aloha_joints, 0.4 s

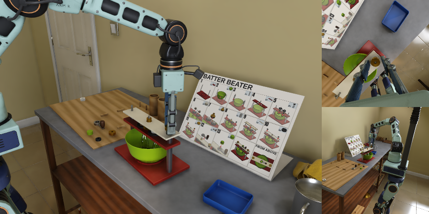R joints 69 47 43 77 -32 69 -168, 454 -399 196, 0 1 -100, -59 -81 -1, 43. Torso joints 435. Base. Camera -59 -905 559, 63 67 -39, 73 -68 0
[1.203, 0.816, 0.750, 1.349, -0.554, 1.196, -2.924, 0.31, 0.435, 0.000, 0.000, 0.000]

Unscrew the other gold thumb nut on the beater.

[1.115, 0.763, 0.587, 1.355, -0.425, 1.151, -2.181, 0.31, 0.435, 0.000, 0.000, 0.000]
